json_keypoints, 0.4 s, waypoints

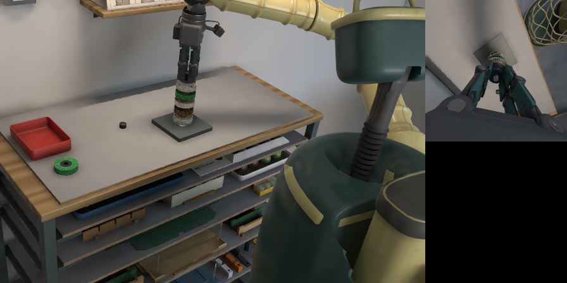R 671 64 187, 0 0 -100, -83 56 0, 24. Camera -475 659 756, 73 -45 -52, -46 -88 12
{"arm": {"points": [671.7, 63.5, 307.2, 689.6, 51.2, 187.1, 652.9, 76.2, 187.3]}}

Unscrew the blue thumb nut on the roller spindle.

{"arm": {"points": [670.4, 62.9, 307.0, 698.1, 44.3, 187.1, 643.7, 80.9, 186.8]}}
